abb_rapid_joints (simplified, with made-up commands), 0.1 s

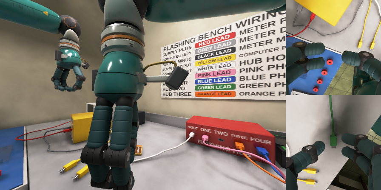R joints 123 11 -74 103 97 -89 -89, 265 153 93, 0 -1 -100, -89 -45 1, 24, tips 0 -21 146, 12 20 147, -12 20 147. L joints 97 134 -65 121 -63 92 -58, 296 475 202, 0 0 -100, 30 -95 0, 22, tips 0 20 130, 12 -19 130, -12 -19 130. Torso joints 408. Base. Head 36 0. Camera 172 53 189, 81 59 0, 59 -81 0
T_ROB_R: MoveAbsJ [123.0,11.1,-73.6,103.0,96.6,-88.8,-88.9], v10, fine, tool0;
T_ROB_R: g_MoveTo 24.3;
T_ROB_R: Set_thumb [0.0,-21.3,145.6];
T_ROB_R: Set_index [11.5,20.0,146.8];
T_ROB_R: Set_middle [-11.5,20.2,146.9];
T_ROB_L: MoveAbsJ [96.9,133.7,-65.4,121.2,-63.0,91.6,-58.1], v10, fine, tool0;
T_ROB_L: g_MoveTo 22.1;
T_ROB_L: Set_thumb [0.0,20.1,129.9];
T_ROB_L: Set_index [11.5,-19.0,130.3];
T_ROB_L: Set_middle [-11.5,-19.1,130.4];
Set_torso [407.6];
Set_base [0.0,0.0,0.0];
Set_head [36.0,0.0];

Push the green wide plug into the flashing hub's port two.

T_ROB_R: MoveAbsJ [121.4,8.8,-75.4,101.9,94.0,-87.1,-90.6], v150, fine, tool0;
T_ROB_R: g_MoveTo 24.4;
T_ROB_R: Set_thumb [0.0,-21.4,145.6];
T_ROB_R: Set_index [11.5,19.3,146.7];
T_ROB_R: Set_middle [-11.5,20.3,146.8];
T_ROB_L: MoveAbsJ [96.9,133.8,-65.4,121.2,-62.9,91.6,-58.2], v10, fine, tool0;
T_ROB_L: g_MoveTo 22.4;
T_ROB_L: Set_thumb [0.0,20.9,129.5];
T_ROB_L: Set_middle [-11.5,-19.6,130.9];
Set_base [0.1,0.1,0.0];
Set_head [35.9,0.0];
